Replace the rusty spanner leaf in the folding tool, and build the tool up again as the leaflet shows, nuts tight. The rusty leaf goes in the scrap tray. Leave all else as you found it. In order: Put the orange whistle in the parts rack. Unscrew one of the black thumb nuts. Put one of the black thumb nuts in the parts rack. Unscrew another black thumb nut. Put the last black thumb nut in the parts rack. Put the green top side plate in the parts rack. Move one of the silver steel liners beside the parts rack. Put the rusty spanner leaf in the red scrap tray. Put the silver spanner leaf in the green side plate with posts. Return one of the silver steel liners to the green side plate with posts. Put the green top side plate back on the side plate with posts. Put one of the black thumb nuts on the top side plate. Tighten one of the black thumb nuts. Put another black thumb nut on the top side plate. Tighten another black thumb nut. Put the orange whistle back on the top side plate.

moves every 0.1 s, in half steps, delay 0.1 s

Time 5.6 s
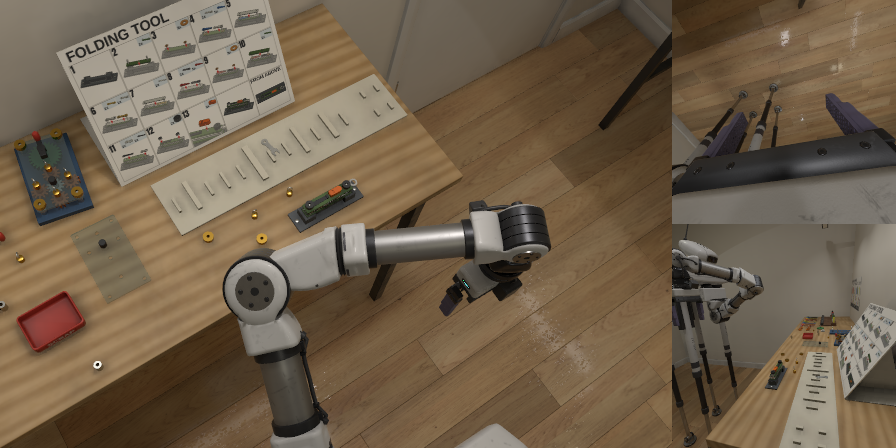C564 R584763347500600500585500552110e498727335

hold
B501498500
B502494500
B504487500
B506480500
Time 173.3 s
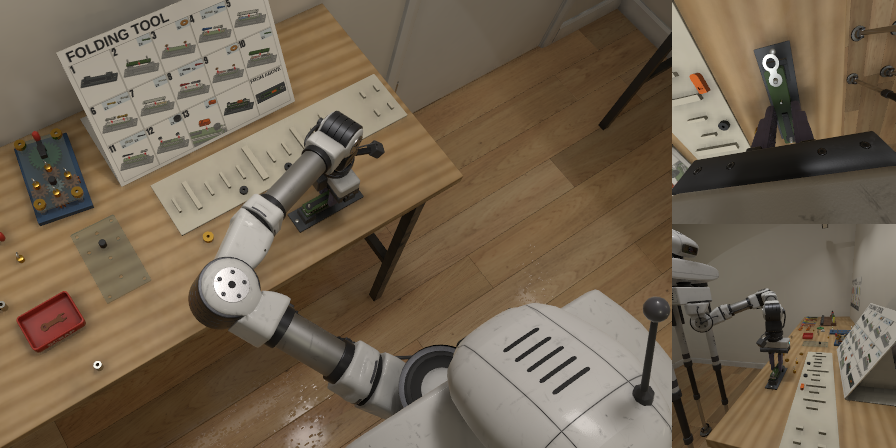C564 R529814416500600500556499417021e484744337

hold
hold
hold
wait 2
R501492502
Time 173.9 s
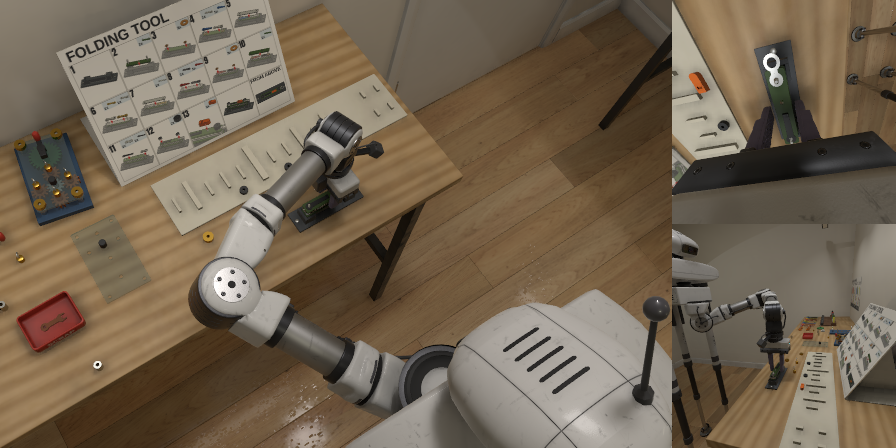C564 R528814416500600500557500418031e484744337

R500482504500500500493
R491474510
R479472517
R462480534500502500500
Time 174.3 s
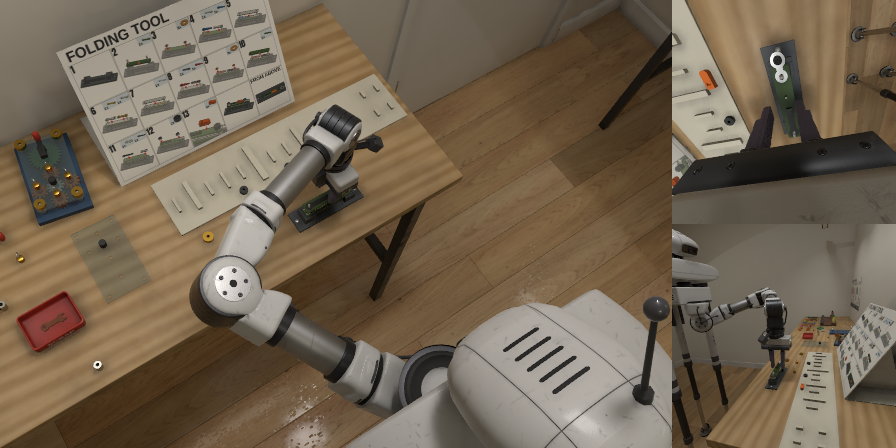C564 R526809418500600500557500418031e485742337

R450490552
R440494560
R436496562
R444500554
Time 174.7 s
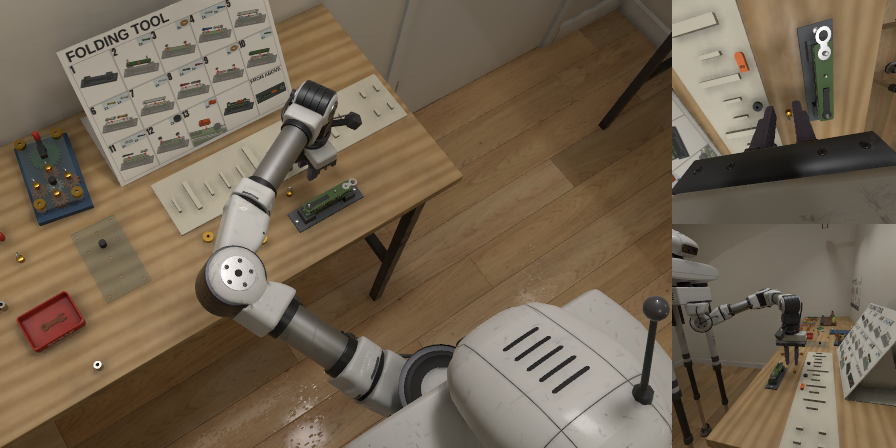C564 R514807430501600499556499417024e487745344

R459508542501502502500
R476522527
R488534513
R495534504
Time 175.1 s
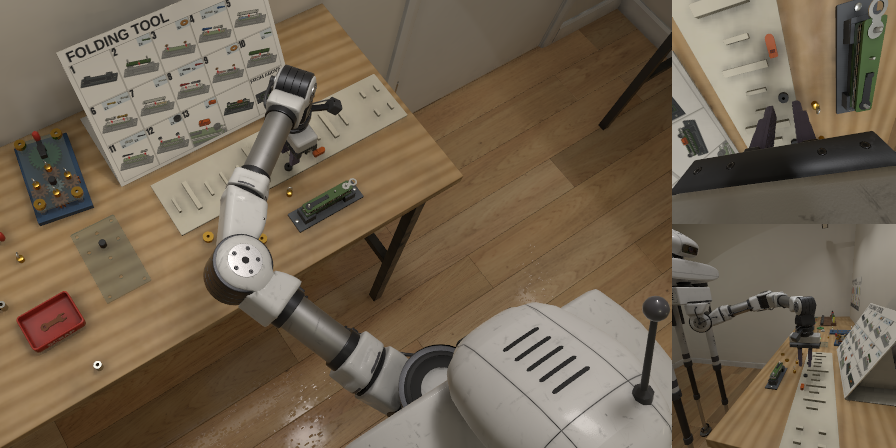C564 R508810437500600499555499417024e489747348

R500524500
R502512499
hold
hold
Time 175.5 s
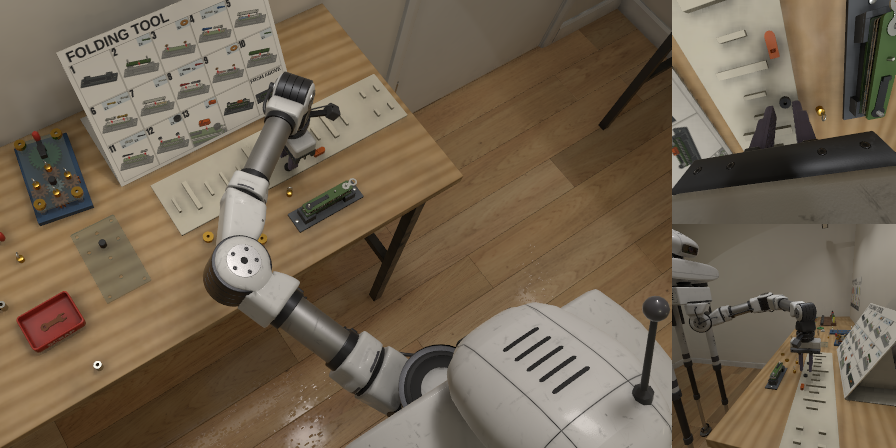C564 R508815437500600500555500417024e488750348

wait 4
R500506500
R500514500
R502520499
R501522497
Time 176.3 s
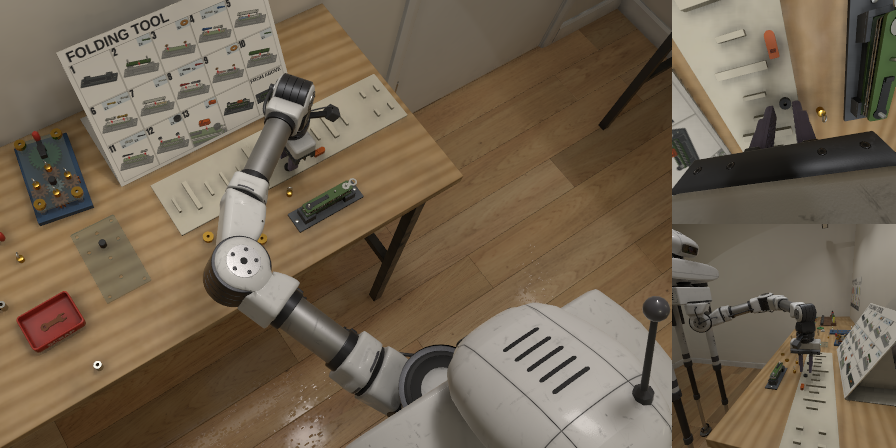C564 R508817437500600500555500417024e488751348

R501520497
R500516500
hold
hold
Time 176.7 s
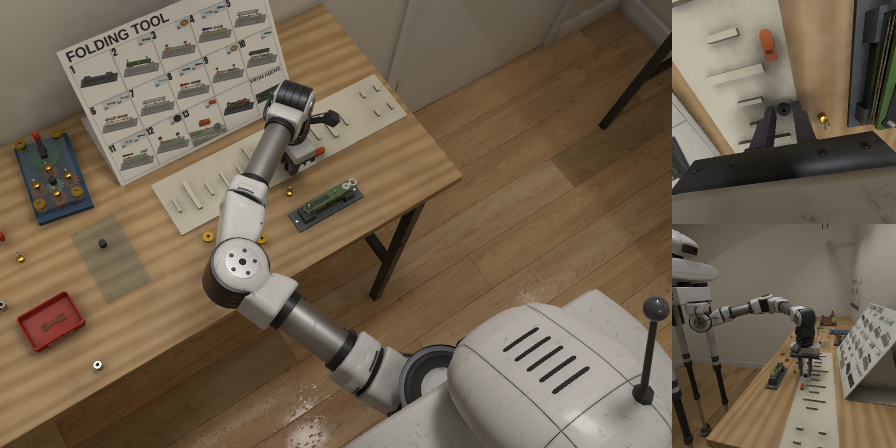C564 R508821436500600500555500417024e488752348

R500500500500500500476
hold
R500500500
hold
hold
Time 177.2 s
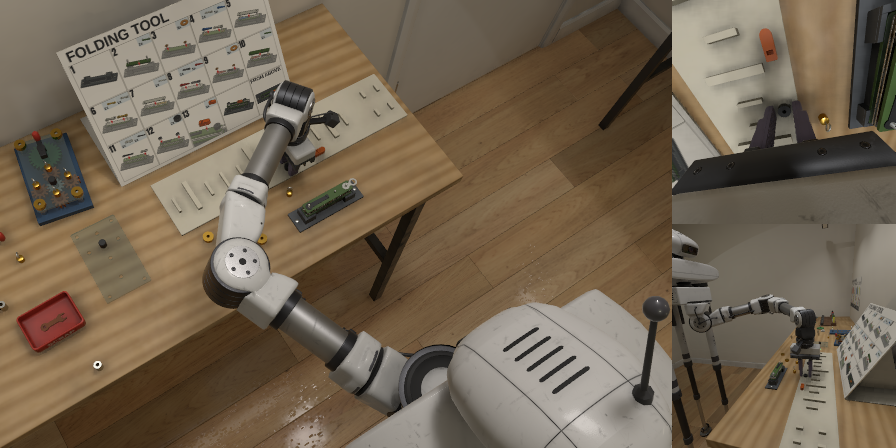C564 R508821436500600500555500417021e488752348

hold
hold
hold
R500490500
R501478497
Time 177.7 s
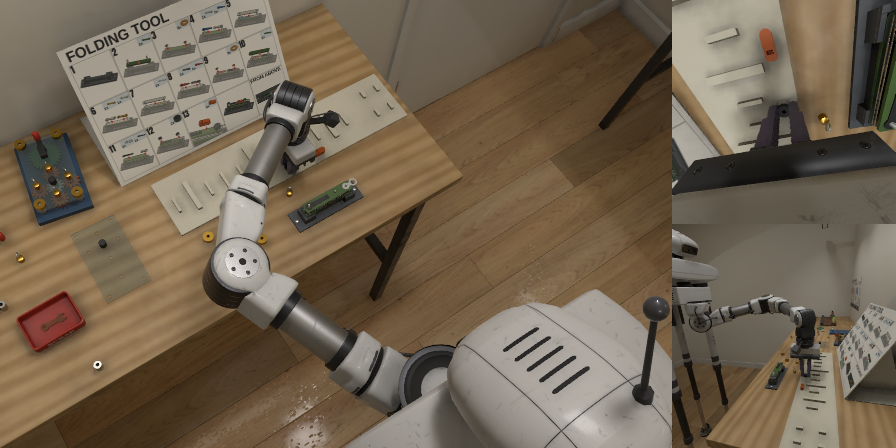C564 R508820436500600500555500417015e488752348

R505462496
R510454494
R527462487500496500500
R548474479500492500500e499486492
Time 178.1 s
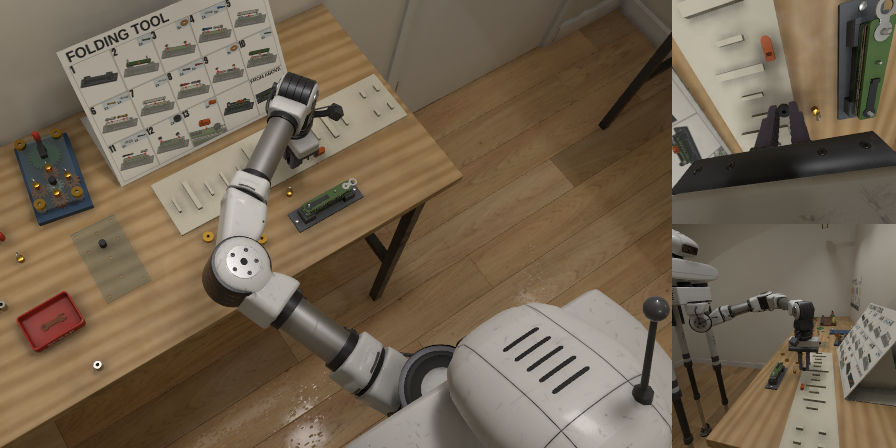C564 R510812435500600500556500417015e488748347

R572478465499490498500
R590478456499490498500
R589480458500490500500
R577484467500490500500
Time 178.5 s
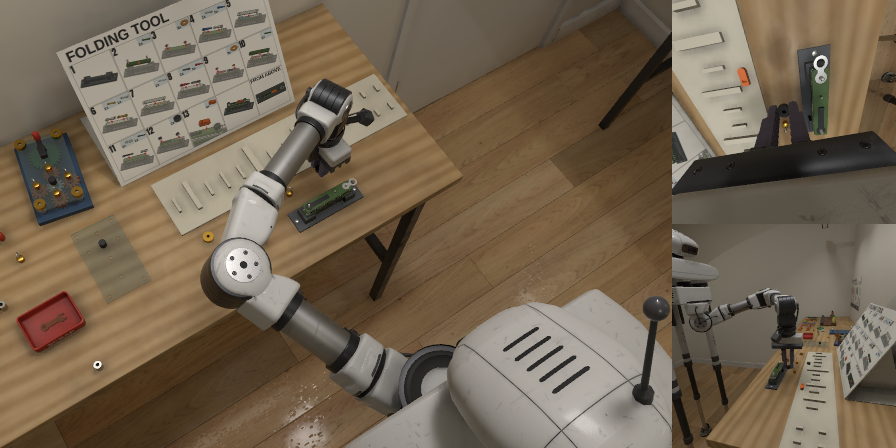C564 R526807428500600500561500421015e488744345

R557492475497492499500
R538502483
R520510492499498498500
R507516497
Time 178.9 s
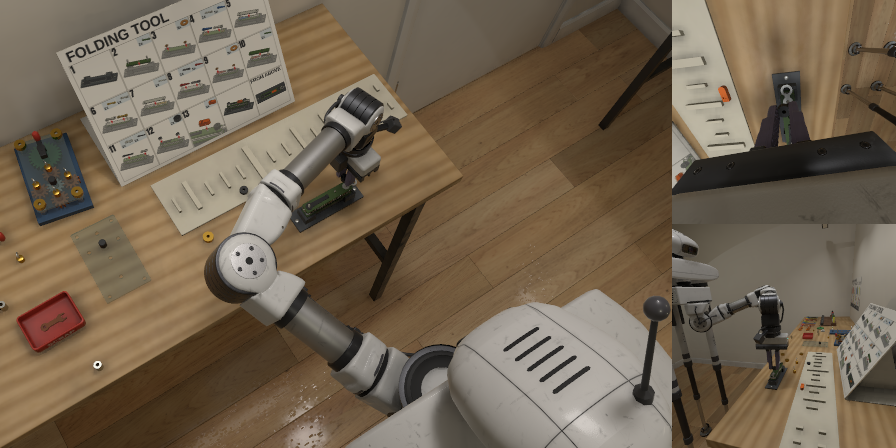C564 R537806423500600499565499424015e490740346

hold
hold
hold
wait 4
R499502496
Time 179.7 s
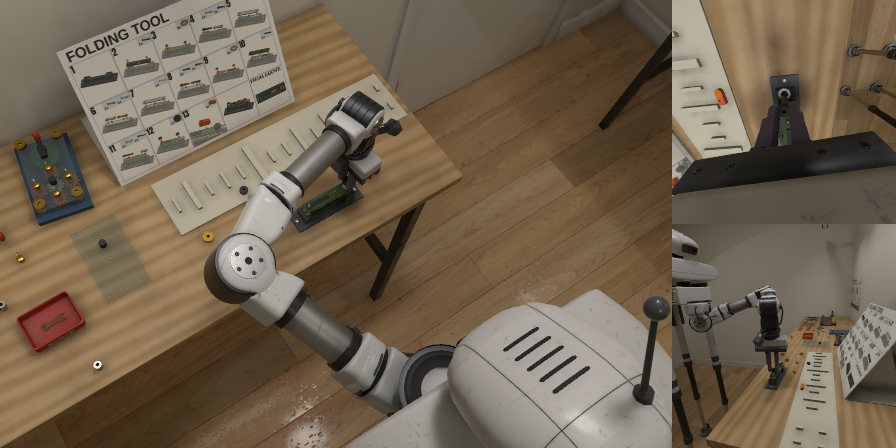C564 R537808423501600500565499424015e490741346

R500502494
hold
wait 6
R501502502
R501504502
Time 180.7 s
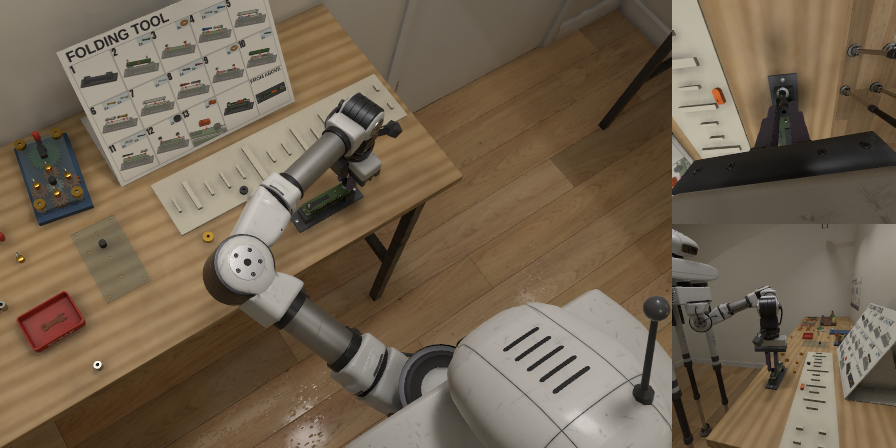C564 R537808422501600500565499424015e489741345

R501504502
R500504500
R502504499
R501506497
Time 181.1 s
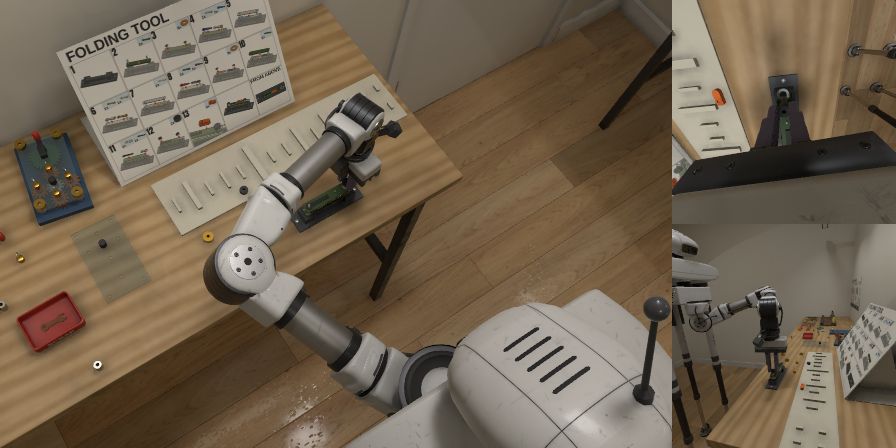C564 R538809422501600500566499424015e489741346

R502506499
hold
R498500501
hold
R498502501
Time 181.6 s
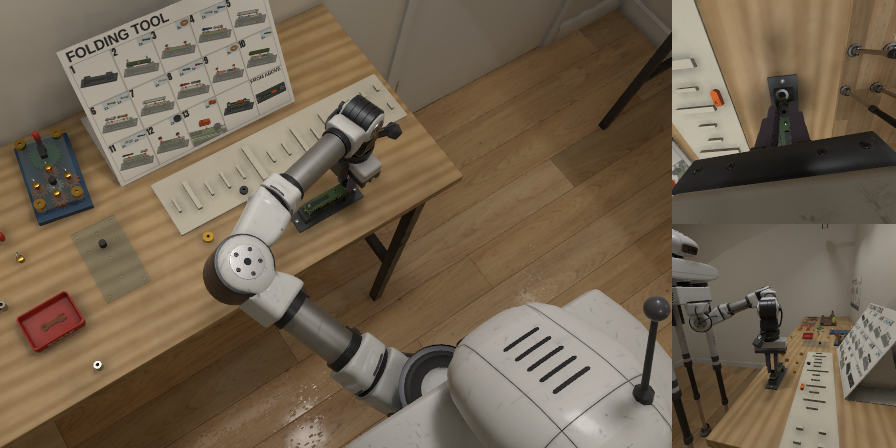C564 R538810422501600499565499424015e489742346

R498504501
R498506501
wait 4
R500506500501546502500
R500506500500592500500
R500504500500610500500
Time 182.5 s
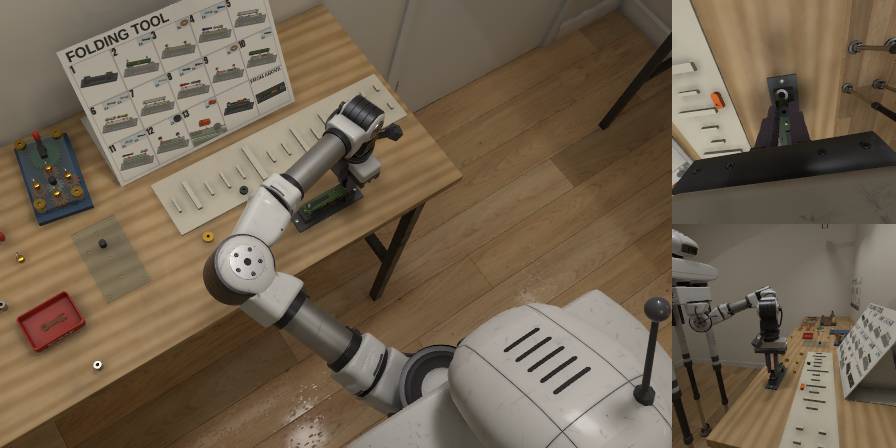C564 R538810422500600500555500417015e489742346

R499504498500612500500
R499504498500614500500e492530501
R500504500500614500500
R500504500500612500500
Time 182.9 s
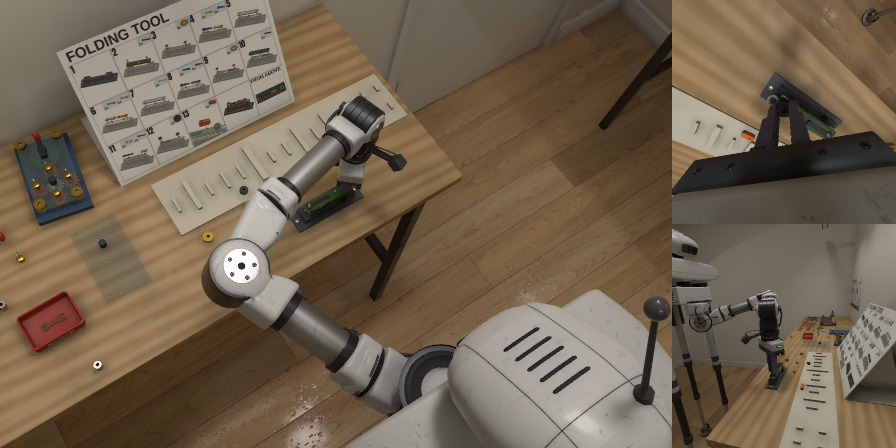C564 R538810421500600500466500406015e487749346

R500504500500612500500
R498504501500614500500
R497504499500614500500
R497504499500612500500
